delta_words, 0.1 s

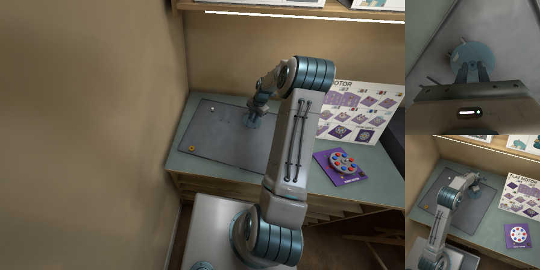R 289 652 603, 0 100 1, 55 1 -83, 23. Base. Camera 682, 0 80 60, 100 0 0

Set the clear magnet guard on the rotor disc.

R right 1 up 17 near 1 close 4 B500500500
